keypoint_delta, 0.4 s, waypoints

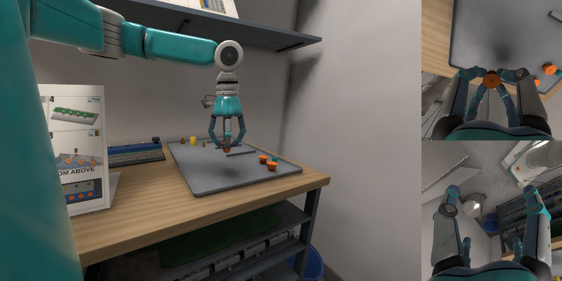R 400 71 7, 0 100 0, -64 0 77, 126, tips 0 -73 123, 72 0 123, 0 72 123, -72 0 123. L 45 122 432, 1 100 0, 3 0 100, 27, tips 0 20 123, 20 0 123, 0 -20 122, -20 0 123. Base. Head 50 15. Camera 1115, 0 26 97, 100 0 0

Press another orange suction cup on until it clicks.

R499500500501500500501500500t500500500i500500500m500500500 L366479551489499485512499519t500496499i493500497m500506498r507500497 B500500500
